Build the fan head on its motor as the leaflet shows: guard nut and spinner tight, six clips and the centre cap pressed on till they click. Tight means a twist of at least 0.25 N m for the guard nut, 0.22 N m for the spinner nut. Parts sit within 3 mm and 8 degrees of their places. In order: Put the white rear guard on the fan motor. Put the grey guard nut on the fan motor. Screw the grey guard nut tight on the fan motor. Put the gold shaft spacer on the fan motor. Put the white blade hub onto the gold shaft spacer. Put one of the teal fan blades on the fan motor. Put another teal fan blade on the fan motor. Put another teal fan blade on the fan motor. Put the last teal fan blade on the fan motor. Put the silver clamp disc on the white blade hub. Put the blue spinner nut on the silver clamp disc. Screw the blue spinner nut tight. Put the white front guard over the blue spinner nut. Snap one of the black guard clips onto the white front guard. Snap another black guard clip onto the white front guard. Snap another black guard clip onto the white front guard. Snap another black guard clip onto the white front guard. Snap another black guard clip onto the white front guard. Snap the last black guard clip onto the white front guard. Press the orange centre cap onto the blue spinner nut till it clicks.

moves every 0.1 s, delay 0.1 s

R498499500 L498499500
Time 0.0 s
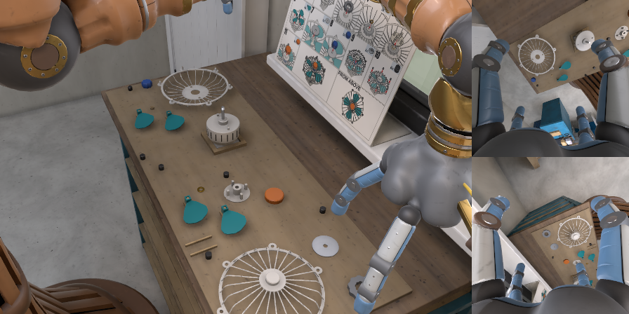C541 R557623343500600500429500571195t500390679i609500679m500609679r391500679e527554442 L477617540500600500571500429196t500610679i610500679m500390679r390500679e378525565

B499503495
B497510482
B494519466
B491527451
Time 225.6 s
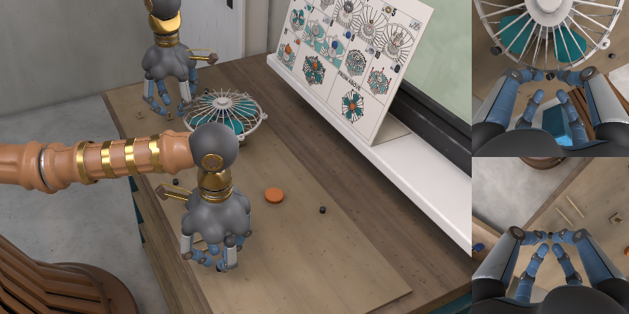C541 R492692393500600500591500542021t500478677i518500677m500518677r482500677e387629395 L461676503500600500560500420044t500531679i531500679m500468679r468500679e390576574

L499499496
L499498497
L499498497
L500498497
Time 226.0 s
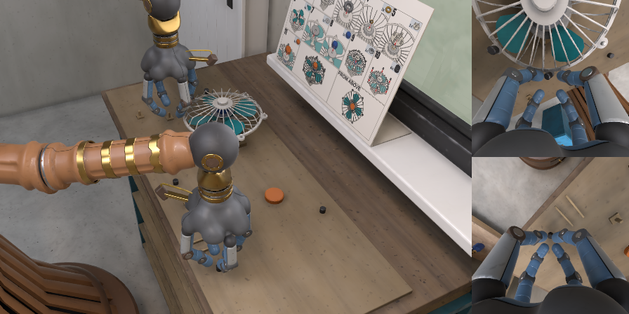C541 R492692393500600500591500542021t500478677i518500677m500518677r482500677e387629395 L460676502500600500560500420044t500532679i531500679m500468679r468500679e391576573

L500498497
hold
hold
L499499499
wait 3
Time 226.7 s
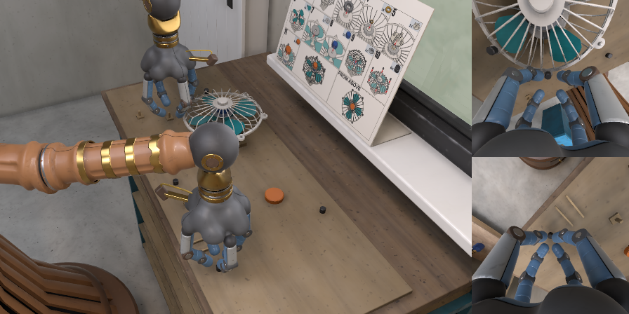C541 R492692393500600500591500542021t500478677i518500677m500518677r482500677e387629395 L460675501500600500560500420044t500532679i531500679m500468679r468500679e391576573

R500507500 L500496500
R500515500 L500491500500501500500
R500516500 L501487500500506500500
R499512500 L502486499500514500500
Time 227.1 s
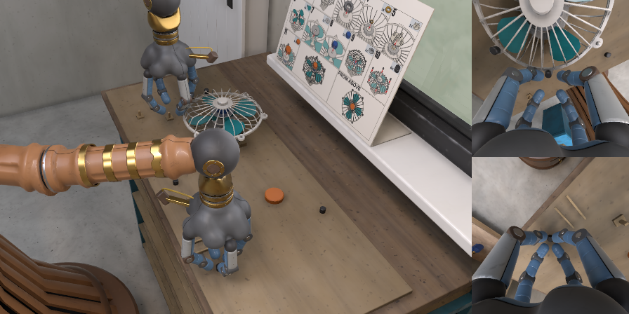C541 R492696393500600500591500542021t500478677i518500677m500518677r482500677e387629395 L461673501500600500559500419044t500532679i531500679m500468679r468500679e392575574

R499506499500500500500 L506489499500526500500e515481503
R499502499 L509493500500537500500e520477502
L510497501500540500500e522475501
L508499501500536500500e520478500
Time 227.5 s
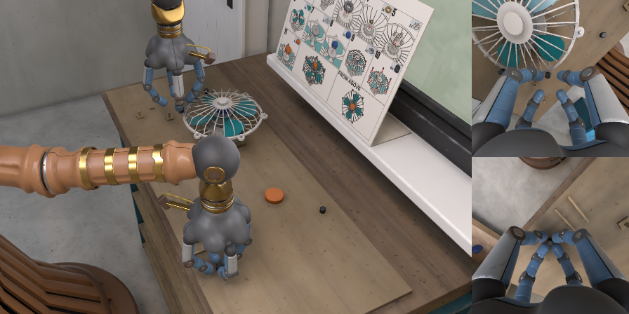C541 R492699393500600500591500542021t500478677i518500677m500518677r482500677e387629394 L464669501500600500518500402044t500532679i531500679m500468679r468500679e398567575

L504500500500522500500
L501499500
hold
hold
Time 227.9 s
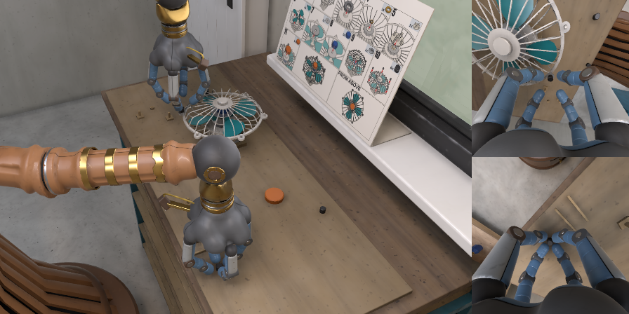C541 R492698393500600500591500542021t500478677i518500677m500518677r482500677e387629394 L466669502500600500491500400044t500532679i531500679m500468679r468500679e403560575

L499500499t500497500i497500500m500503500r503500500
L499501498t500495500i495500500m500505500r505500500
L499503498t500495500i495500500r505500500
L499504499t500495500i495500500m500505500r506500500
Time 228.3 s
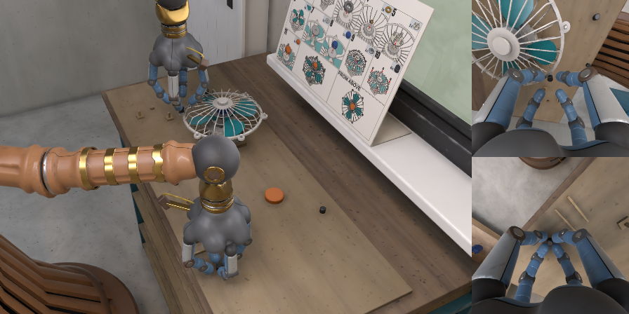C541 R492698393500600500591500542021t500478677i518500677m500518677r482500677e387629394 L466670501500600500491500400038t500528679i529500679m500471679r471500679e403561575

L499504500t500495500i494500500m500505500r506500500
L499504500t500495500m500505500r506500500
L499503499t500495500i494500500m500506500r506500500
L499502499t500495500i494500500m500506500r506500500
